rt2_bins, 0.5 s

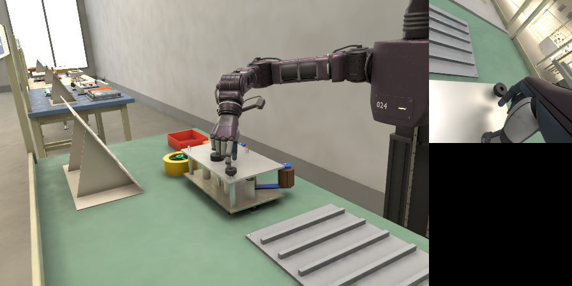R 564 -123 128, 0 0 -100, 70 71 0, 30, tips 13 9 105, 13 66 105, 6 37 62, -8 34 56, -18 33 50. Base. Camera 967 615 445, -42 -86 -30, -89 46 -7

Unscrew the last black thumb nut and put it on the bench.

0 147 162 127 128 128 128 156 128 128 128 128 130 128 128 128 128 128 128 128 128 128 128 128 128 128
